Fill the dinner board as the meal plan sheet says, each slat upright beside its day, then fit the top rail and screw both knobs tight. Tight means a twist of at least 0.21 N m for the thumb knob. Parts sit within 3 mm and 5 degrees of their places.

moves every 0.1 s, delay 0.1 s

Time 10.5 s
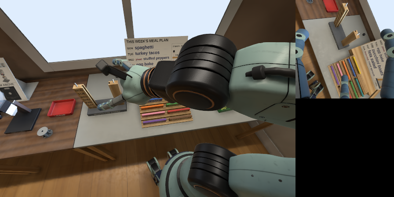C555 R481568306440566546559497581142t500418647i571541647m429541647e595518238

hold
B500501500
B500504498
B500509496
B501513495
B501517494
B501521492
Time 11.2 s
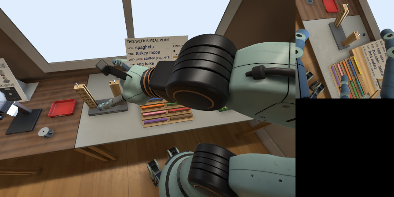C555 R481568306440566546559497581142t500418647i571541647m429541647e594518237

B501524490
B501528489
B501530488
B501533487
B501534487
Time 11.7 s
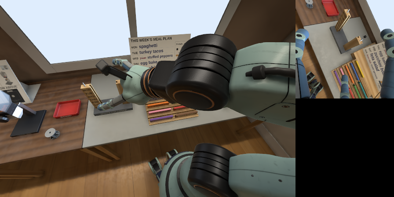C555 R481568306440566546559497581142t500418647i571541647m429541647e593518237

B502536486
B502537485
B502538485
B502539485
B502538485
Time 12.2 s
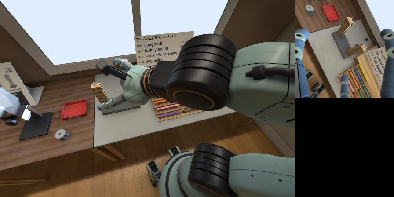C555 R481568306440566546559497581142t500418647i571541647m429541647e595518238

B501537485
B501535486
B502533487
B502531488
B501528489
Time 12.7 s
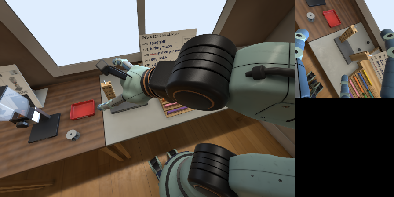C555 R481568306440566546559497581142t500418647i571541647m429541647e595518238

B501525490
B501521492
B501518493
B500514494
B500510496
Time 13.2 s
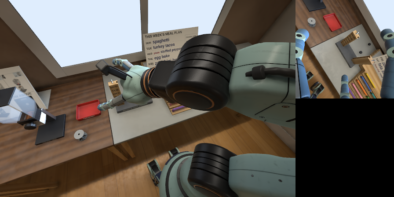C555 R481568306440566546559497581142t500418647i571541647m429541647e595518238

B500506498
hold
hold
hold
hold
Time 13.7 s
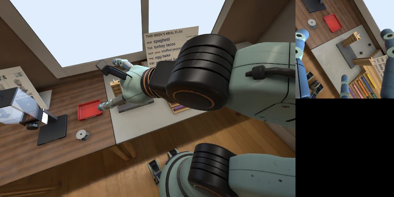C555 R481568306440566546559497581142t500418647i571541647m429541647e595518238

hold
R502505504502498496500
R504510509503497492500
R506515514504495489500
R508519517506493486500
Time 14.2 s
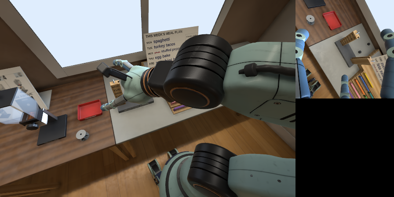C555 R482572309445570546554488583142t500418647i571541647m429541647e590516235

R511522519506492484500
R513523520505491484500
R515523521505490484500
R516523521504490484500
R519524521504490484500
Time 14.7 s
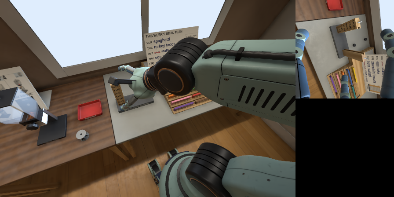C555 R489583319457579545534468588142t500418647i571541647m429541647e574510233

R521524521503489485500
R523524521502488485500
R525524522502488485500
R528525522502487485500
R531525521501486486500
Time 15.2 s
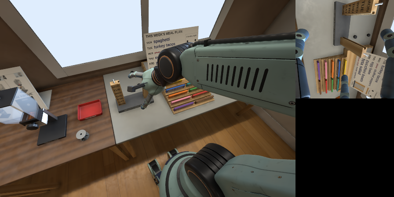C555 R501596330471587540504459591142t500418647i571541647m429541647e558506237

R534526520500486487500
R538526519500485488500
R541526518500484488500
R544527517501484488500
R547526515501484489500
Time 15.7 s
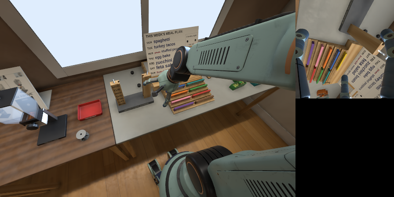C555 R521611340480592533469462587142t500418647i571541647m429541647e545504250

R549525512501484490500
R551525509501485491500
R552524506501485491500
R553523503501485492500
R552522500502486492500
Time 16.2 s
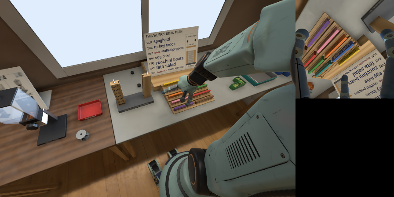C555 R548624345485594530440467573142t500418647i571541647m429541647e543505267

R551521497503487492500
R547518494502489493500
R536513494501491494500
R525510495501494495500
R512505497501497497500
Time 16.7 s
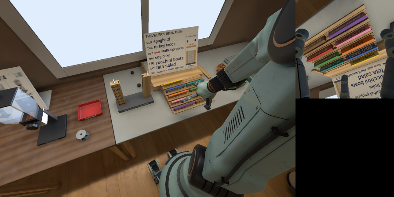C555 R572633344488595530423472557142t500418647i571541647m429541647e548507278

hold
hold
hold
R504501510499504501500t500505500i495497500m505497500
R508502521499507502500t500512500i490494500m510494500
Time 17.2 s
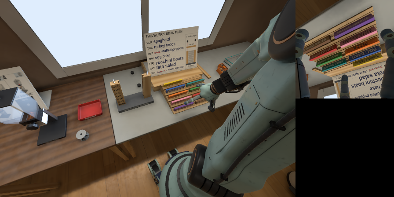C555 R575634345489595530423473558142t500420647i569540647m431540647e549508280

R513504533498511503500t500511500i490494500m510494500
R516504540498515504500t500509499i491495499m509495499
R517504545498516505500t500506500i491495500m509495500
R518504547498517505500t500505500i490495500m510495500
R519504546498517505500t500506500i490494500m510494500
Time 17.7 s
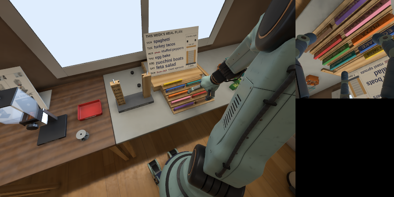C555 R582636364490595529441471575112t500434647i555531647m445531647e557515296

R518504546498517505500t500507500i490494500m510494500
R516506545498516504500t500508500i490494500m510494500
R513508541498513503500t500508500i491495500m509495500
R506510530500508502500t500508500i496498500m504498500
R500511518501504501500t500509500i497498500m503498500
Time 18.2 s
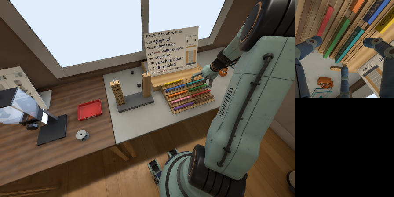C555 R590639387490596526466472590082t500446647i540523647m460523647e564526312

R498506508t500509500
R499502502t500501500i495497499m505497499
Rt500505499i489494498m511494498
R500500500t500503500i497498500m503498500
Rt500510500i503502501m497502501
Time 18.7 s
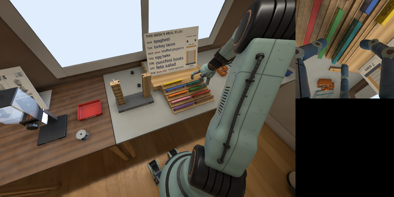C555 R590642390490596528468471590064t500455646i532519646m468519646e564527313

Rt500505503
Rt500505503
Rt500506502
Rt500509501
Rt500510500
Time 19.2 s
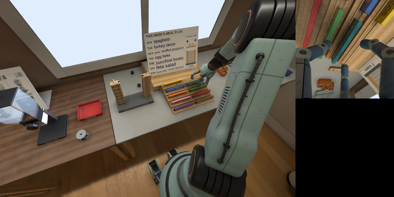C555 R590642390490596528468471590064t500465649i537521647m463521647e564527313

Rt500511499
Rt500512498
Rt500512498
Rt500509498
hold
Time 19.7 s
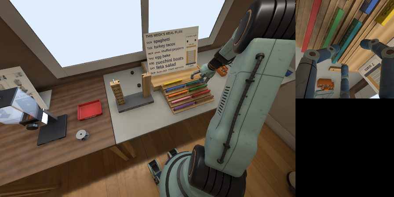C555 R590642390490596528468471590051t500485647i537521647m463521647e564527313

hold
R501508504
R502517509
R503523511500499500500
R503523509
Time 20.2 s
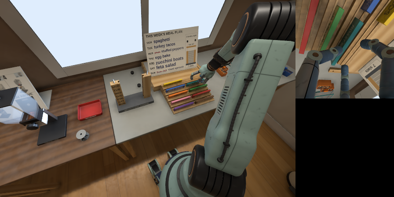C555 R590646393490596527468471590050t500486647i537521647m463521647e566532318

R502520505
R501516501
R500510500
hold
hold
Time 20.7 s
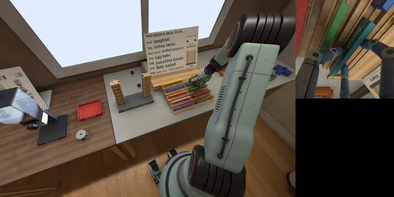C555 R591655395490596528467471590050t500486647i537521647m463521647e568536321

hold
Rt500514494i494496500m506496500
Rt500515493
Rt500514493
Rt500513492i495496499m505497499
Rt500513491i494494498m506494498
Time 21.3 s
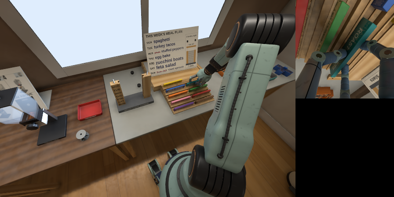C555 R591655395490596528467471590038t500497643i533521647m467521647e568536321

Rt500513491i492491498m507491498
Rt500513491i494488497m507488497
Ri494487497m506487497
Rt500513492
hold
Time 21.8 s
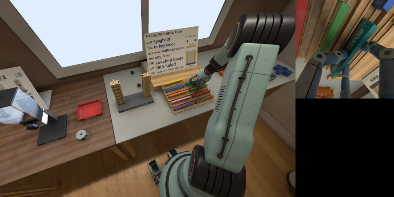C555 R591655395490596528467471590035t500498641i531521647m469520647e568536321

hold
R500489501
R499476500
R495465497
R488460494
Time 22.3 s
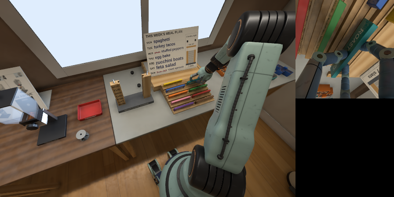C555 R591648394490596528467471590035t500498642i531520647m469520647e566531317

R474464488
R462474482
R456480479
R455483479
R454484479
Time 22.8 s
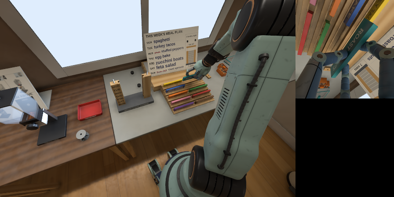C555 R571631385491595528467470590035t500498642i531520647m469520647e554518303

R454484479
R453484478
R454484478
R455484479
R455484479
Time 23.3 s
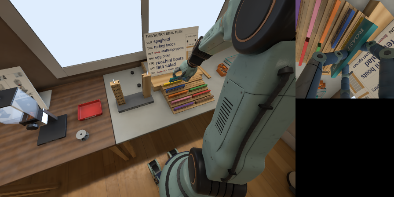C555 R546623373491596528467470590035t500498642i531520646m469520647e544510287

R454484479
R453483480
R452483481
R453484483
R451484485
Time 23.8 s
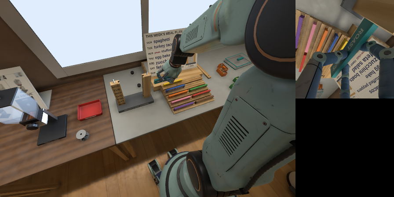C555 R523615363491596528467471590035t500498642i531520646m469520647e541506273

R451484486
R450483486
R451484486
R451486490
R453488496
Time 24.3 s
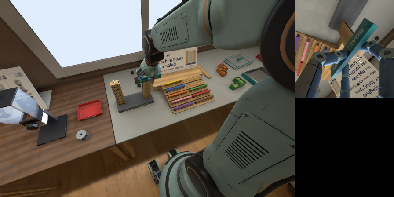C555 R497606355491596528467471590035t500498642i531520646m469520647e540506271

R459494506
R464498515
R475503516
R484505511500500501500
R493504505
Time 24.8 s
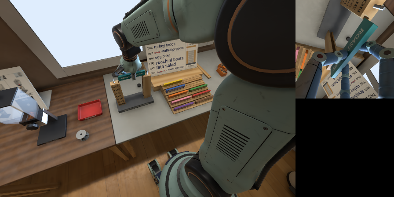C555 R478605360491596527467471590035t500498642i531520646m469520647e532509280

R498501502500500501500
hold
hold
R502504500
R503508500499499499500
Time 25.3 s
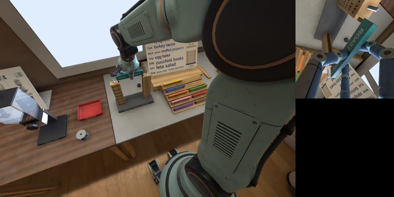C555 R477606361490596527467471590035t500498642i531520646m469520647e532510281

R502508501
R500507501
R500507500
R500507499
R500508500
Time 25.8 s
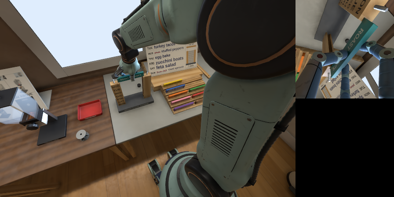C555 R478609361491596526466472590035t500498642i531520646m469520646e530511283

R500508500
R500505500
hold
hold
hold
R500511500
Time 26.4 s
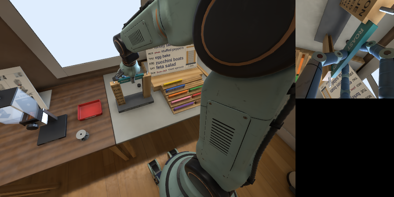C555 R478612361491596526466472590035t500498642i531520646m469520646e530511283

R500523500
R500532501
R500536501
R500539500
R500538500500500500500
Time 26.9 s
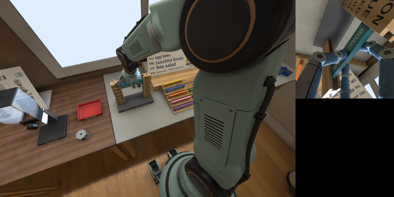C555 R478626361491596526466472590034t500498642i531520646m469520646e525515290

R500539500
R499539501
R500539501
R500538501
R500535501
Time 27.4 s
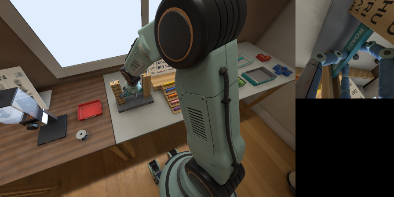C555 R478648361491596526466473590034t500498642i531520646m469520646e517523301

R500531500
R500524500
R500516500
R500508501
hold
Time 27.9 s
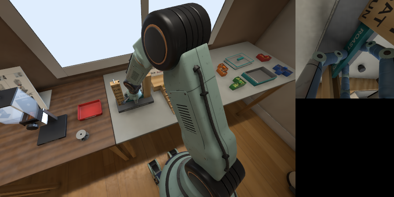C555 R478661361491596526466472590034t500498642i530520646m469520646e513529306

hold
Rt500494500i507504500m493504500
Rt500494499i508504500m492504500
R500501500i508504500m492504500
Rt500493501i505503500
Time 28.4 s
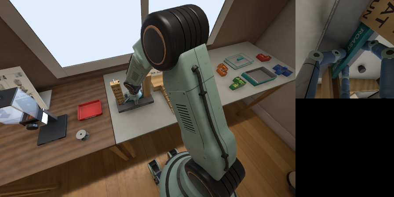C555 R478661361491596526466472590047t500493641i537523646m463523646e513529306

Rt500495503i501500500m499500500
R500500500t500496504i499498500m501498500
hold
Rt500499502i499498500
hold
Rt500500501
hold
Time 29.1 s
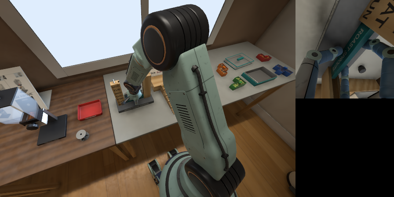C555 R478661361491596526466472590051t500487646i538522647m463522646e513529306

hold
R500490500
R501480497
R506479483
R513484469
R524488467
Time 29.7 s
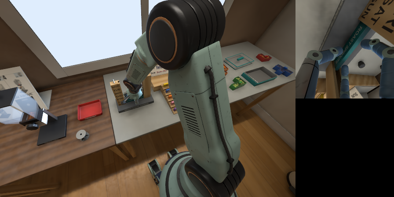C555 R482652352491596527466472590051t500487647i538522647m463522646e518522299

R534492473
R543494488
R549495500
R551495506
R551494507
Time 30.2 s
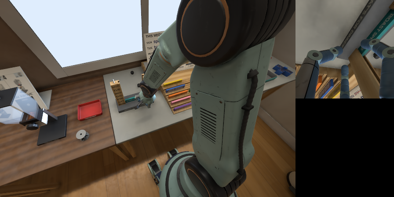C555 R504650348490596526467472590051t500487647i538522647m463522646e529515292

R551494507
R551495507
R553497506499500499500
R553499506
R553503506498500498500
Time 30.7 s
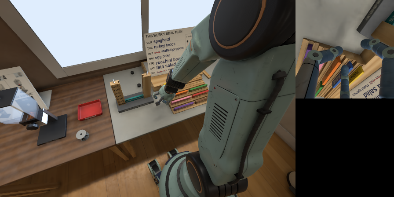C555 R531647352490596525467473590051t500487647i538522647m463522646e539512291

R552506506497500498500
R549508506497500498500
R543508505497500498500
R534507504497500498500
R523505502
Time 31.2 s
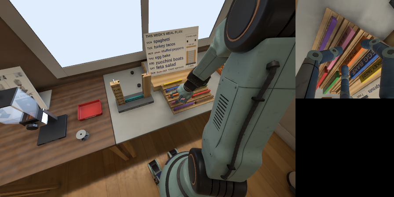C555 R556650355492598520466479592051t500487647i538522647m463522646e547515298

R511502501499500499500
R503501500
hold
hold
R502507504
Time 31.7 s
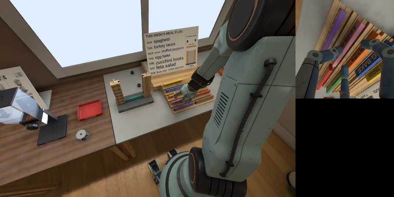C555 R558651355493598519466480592051t500487647i538522647m463522646e549516299

R503514508
R503517509
R502518507
R501516504
R501513501
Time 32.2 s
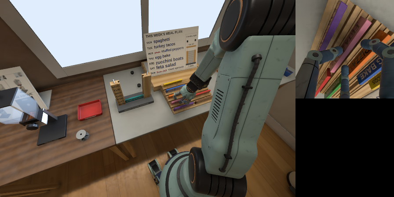C555 R559660358493598519466480592051t500487647i538522647m463522646e550521308

R500507500
R500502500
hold
hold
Rt500514493i493496500m506496500
hold
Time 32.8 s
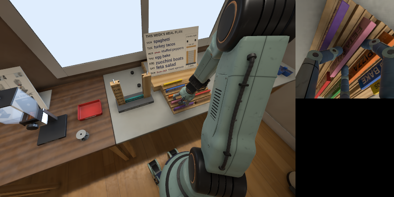C555 R559661358493598519466480592046t500490645i536521647m464521646e551522309

Rt500513493m505497500
Rt500511494i495496500m505496500
Ri494493500m506494500
Ri494490498m506492499
Rt500509495i494487497m506489498
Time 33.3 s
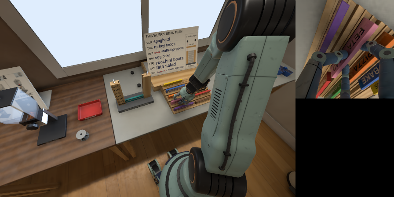C555 R559661358493598519466480592036t500498642i532521648m468521647e551522309

Rm506488497
Ri495488497m505488497
hold
hold
R500489500
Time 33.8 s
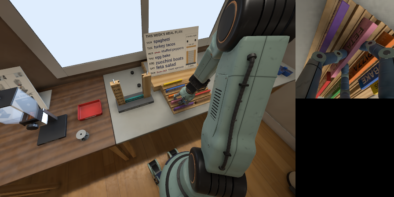C555 R559661358493598519466480592035t500497643i531519647m468519647e551522309

R499477500
R495465499
R489457499
R476459498
R464465497
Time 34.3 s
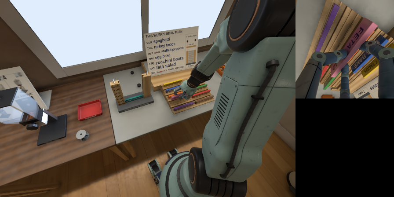C555 R554643358493598520466479592035t500497643i531519647m469519647e546513294

R456470497
R454473497
R453473497
R454474496
R454474496499500501500
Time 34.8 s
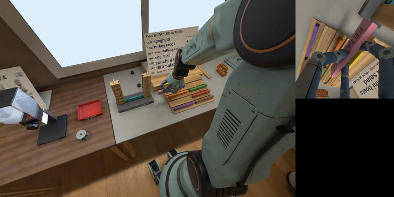C555 R527626356494598519466480592035t500497643i531519647m469519647e541508280

R453473497
R453473497
R454474496
R454474496
R453474497
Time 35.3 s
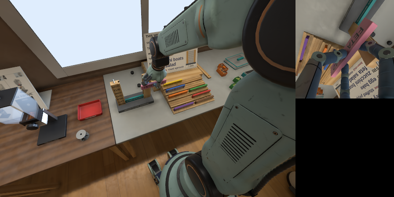C555 R505613354494598519466480592035t500497643i531519647m469519647e539507274

R454476499
R456480504
R460488512
R466497518
R476503517
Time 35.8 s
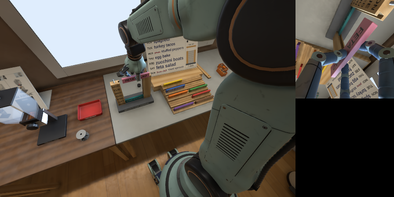C555 R482604358494598519466480592035t500497643i531519647m469519647e532510281

R486505512
R494503505
R498501501
hold
hold
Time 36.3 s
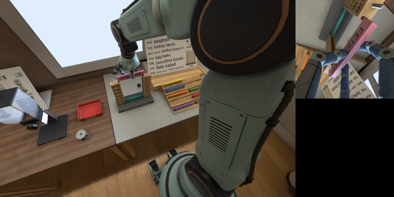C555 R478606361493598519466480592035t500497643i531519647m469519647e529511285

R500503501
R500506501
R500507500
R500506500
R500506500
R500507500
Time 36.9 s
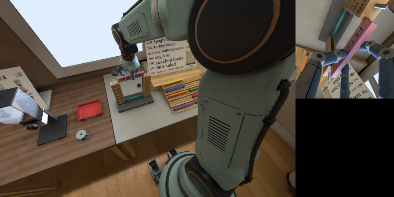C555 R478609361493598519466480592034t500497643i531519647m469519647e529512286

R501508501
R501509501
R501507501
hold
hold
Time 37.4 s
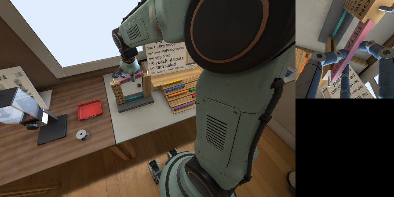C555 R478611361494598519466480592034t500497643i531519647m471519646e528512286

R502496501
R502491501
R502488501
R501487500
R499492500
